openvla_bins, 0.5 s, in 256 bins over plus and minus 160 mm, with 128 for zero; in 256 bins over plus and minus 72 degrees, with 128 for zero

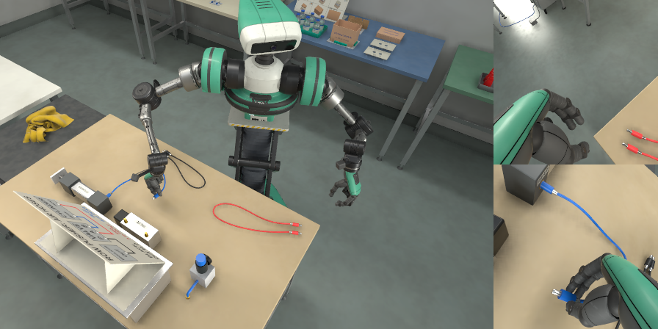R -383 123 1370, 20 82 53, -70 -26 66, 8, tips 13 37 125, 23 59 126, 6 60 125, -10 43 56, -22 41 51. L 340 129 1218, -46 54 70, -61 -77 19, 24, tips 15 -27 125, 24 -66 125, 6 -67 125, -10 -40 66, -21 -39 60. Base. Camera 1184, 4 -67 -74

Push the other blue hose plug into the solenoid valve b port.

113 119 134 128 129 130 0 128 128 128 128 128 128 128 128 128 128 128 128 128 128 128 128 128 128 128 128 128 65 128 128 128 128 128 128 128 128 128 128 128 128 128 128 128 130 139 130
